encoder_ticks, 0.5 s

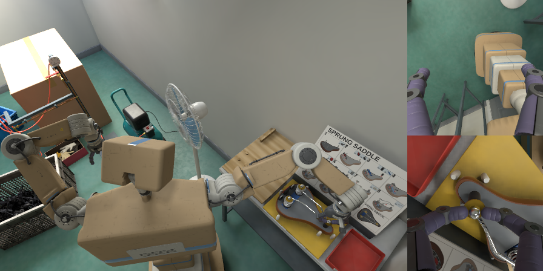R joints 151 65 65 82 60 26 39, -58 -710 106, 0 0 -100, 31 95 0, 16, tips 0 -17 130, 0 15 131. L joints 134 34 -105 116 -84 36 -100, 331 238 264, 0 0 -100, 0 -100 0, 126, tips 0 75 146, 0 -74 147. Torso joints 496. Base. Camera -374 -193 1203, 63 -3 -77, -13 -99 -7
3769,2786,2792,2978,2735,2344,2494,16,0,-17,130,0,15,131,3572,2434,856,3372,1096,2454,908,126,0,75,146,0,-74,147,496,0,0,2048

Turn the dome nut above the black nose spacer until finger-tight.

3718,2797,2800,2968,2778,2323,2289,19,0,-18,130,0,18,131,3572,2434,856,3372,1096,2454,908,126,0,75,146,0,-74,147,496,0,0,2048
